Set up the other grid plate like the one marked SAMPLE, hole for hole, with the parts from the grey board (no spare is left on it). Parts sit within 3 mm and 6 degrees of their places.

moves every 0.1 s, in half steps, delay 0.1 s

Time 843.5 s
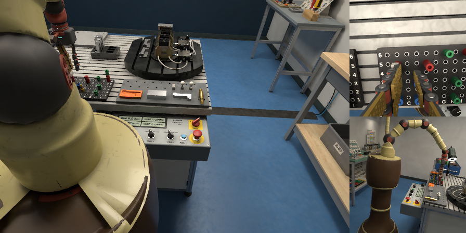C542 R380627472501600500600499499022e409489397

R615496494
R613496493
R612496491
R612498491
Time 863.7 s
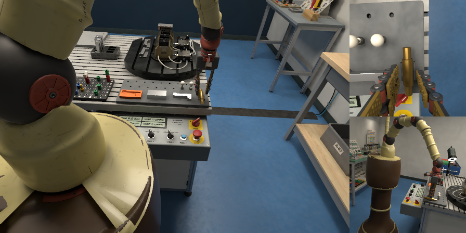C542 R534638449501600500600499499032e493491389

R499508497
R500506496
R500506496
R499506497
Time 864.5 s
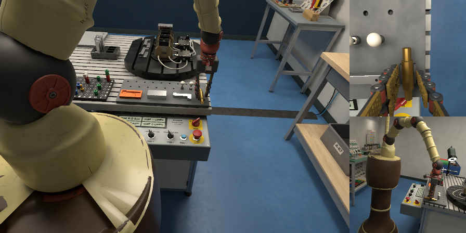C542 R534642449501600500600499500032e494494390

R497500497
R499500497
hold
hold
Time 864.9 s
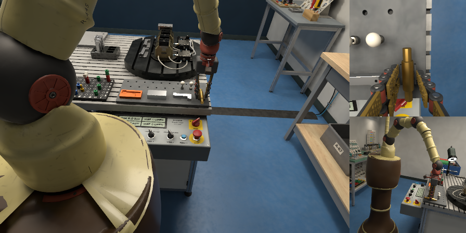C542 R534642449501600500600499500032e494495390

hold
R497496497500500500468
hold
hold
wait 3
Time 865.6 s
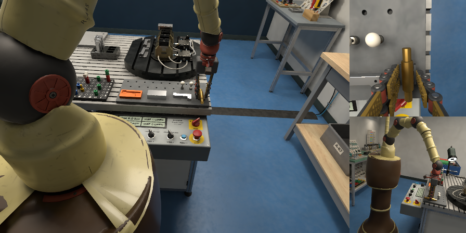C542 R534642449501600500600499500029e494494390

hold
hold
hold
hold
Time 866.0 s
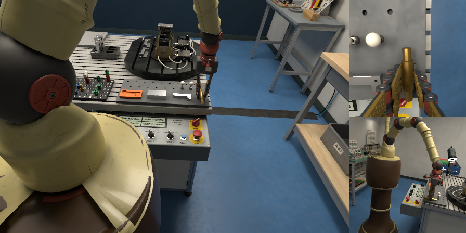C542 R534642449501600500600499500021e494494390

R497496497
R497494497
R497488497
R497484497
R496480498502500501500
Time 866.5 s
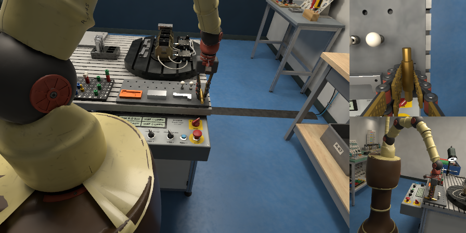C542 R534642449501600500600499500021e494494390

R498480499
R501484498
R501488498
R501488498
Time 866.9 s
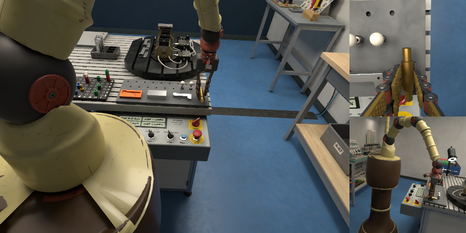C542 R534639449501600500600499500021e493492389

R498488499500502500500
R498490499
hold
R499494497
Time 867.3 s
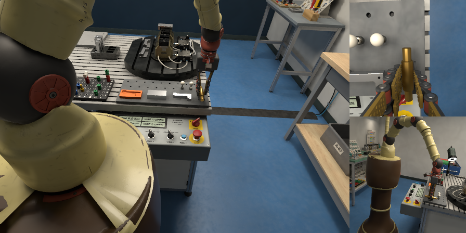C542 R534639449501600500600499499021e493492389

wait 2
R499490497
R499482497
R499470497
R497460497
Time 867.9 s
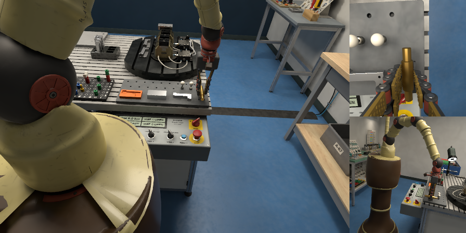C542 R534637449501600500600499499021e493491389

R496448498
R494442500
R482444501500504500500
R464450502500510500500
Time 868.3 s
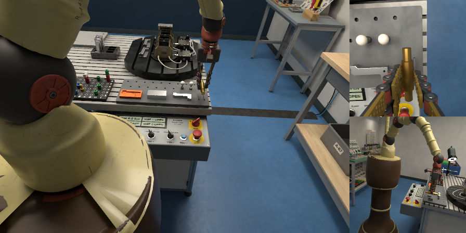C542 R533628449501600500600499499021e491485386

R437468506499518502500
R415484512499524502500
R403494514499528502500
R401496513500528500500
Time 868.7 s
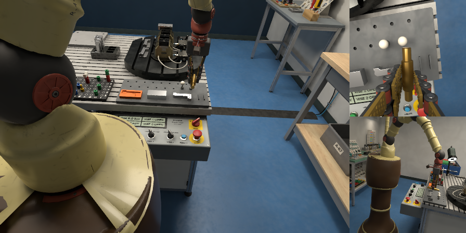C542 R520623451501600500599499485021e484480385

R402494511500528500500
R405496510500528500500
R406492513499528502500
R406492513501528503500
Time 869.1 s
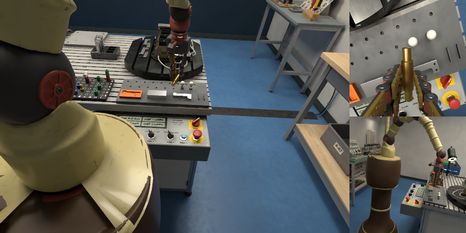C542 R501623454501600500594499466021e474477387

R403492514501528503500
R403494514502528501500
R403492514500528500500
R402494511499528502500
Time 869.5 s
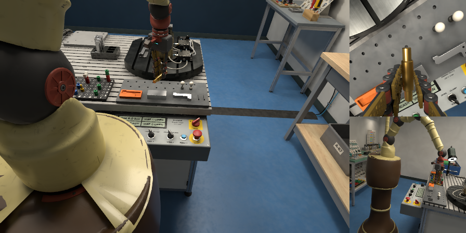C542 R481623457501600500586499448021e464475388

R403494509499528502500
R405494510499528502500
R404494512502528501500
R404494512502526501500
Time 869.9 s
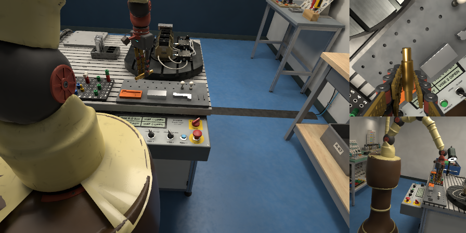C542 R462622459501600499574499432021e454474390

R402496511501526503500
R403494514499528502500
R403494514499528502500
R403494514500528500500
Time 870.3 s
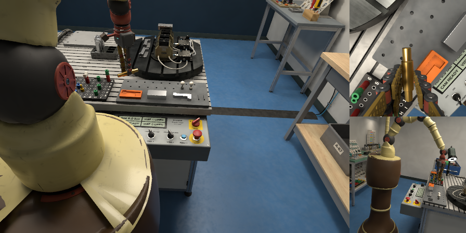C542 R442622462500600499559499419021e444475391

R403496514502528501500
R404494512502528501500
R406494513501528503500
R406492513501528503500
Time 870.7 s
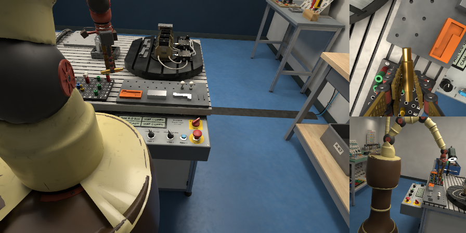C542 R422622465501600499542499409021e433477393

R408492513499528502500
R408492513499528502500
R408496512499528502500
R410496512502526501500
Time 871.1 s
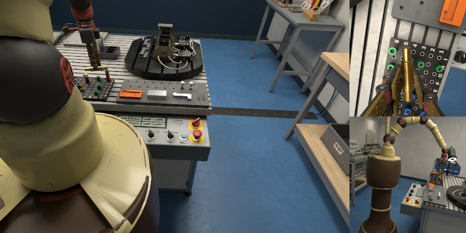C542 R402622468500600499524499403021e423480394

R419496512502524501500
R428494511502520501500
R440494509501518503500
R450494505501516503500
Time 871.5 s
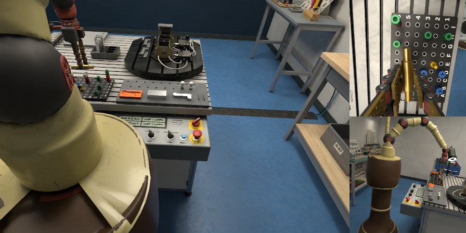C542 R386622470500600499508499400021e414483395

R464498504501512503500
R474500504500510500500
R484506502
R491508501
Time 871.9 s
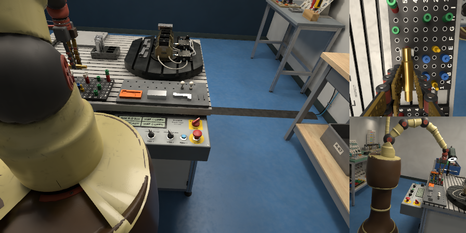C542 R378623471500600499499499400021e410486396

R498510499501500503500
R503508499
R505506498
R503504497
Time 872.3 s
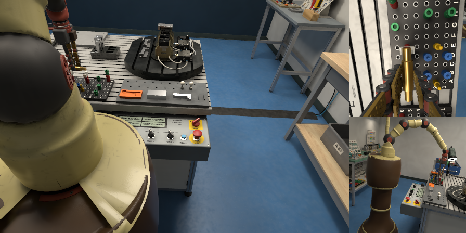C542 R377626472499600499499499400021e409488397

hold
R503498499
hold
hold
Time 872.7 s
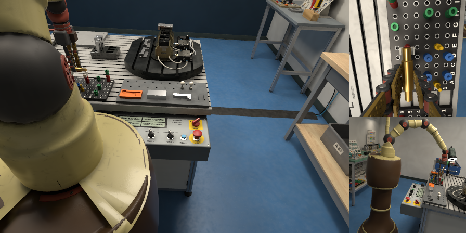C542 R377627472499600499499499400021e409489397

hold
hold
hold
R505494498
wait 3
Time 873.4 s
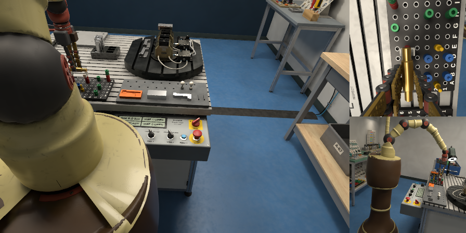C542 R378627472499600499499499400021e409489397

R504498500
R504500500501500498500
R505502498
R505502498
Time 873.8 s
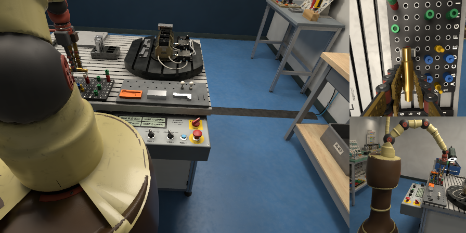C542 R378627472500600499499499400021e409489398

R505502498498500499500
R505502498
hold
R503500497
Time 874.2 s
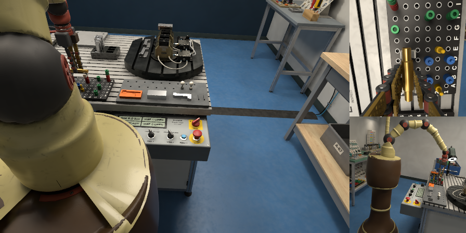C542 R378629472500600499499499400021e409490398

hold
hold
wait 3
R503496497
R502498496
